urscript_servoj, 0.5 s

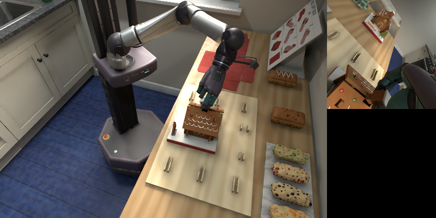R joints -63 68 -93 74 -148 -75 -140, 592 84 1035, -16 -21 -96, 57 -82 8, 17, tips 15 30 124, 23 62 125, 6 63 125, -10 43 56, -22 42 51. Torso joints 634. Base. Camera 951 -358 1612, -55 38 -74, 58 81 -1
servoj([-1.0929, 1.1919, -1.6176, 1.2875, -2.5847, -1.3173, -2.4452])
rq_move(209)
set_thumb([0.015, 0.030, 0.124])
set_index([0.023, 0.062, 0.125])
set_middle([0.006, 0.063, 0.125])
set_ring([-0.010, 0.043, 0.056])
set_little([-0.022, 0.042, 0.051])
set_torso([0.634])
set_base([0.000, 0.000, 0.0000])

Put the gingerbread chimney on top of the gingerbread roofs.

servoj([-1.0858, 1.1937, -1.6129, 1.2770, -2.5921, -1.3325, -2.4534])
rq_move(249)
set_thumb([0.017, 0.038, 0.123])
set_index([0.023, 0.059, 0.124])
set_middle([0.006, 0.059, 0.124])
set_ring([-0.010, 0.044, 0.056])
set_little([-0.021, 0.042, 0.051])
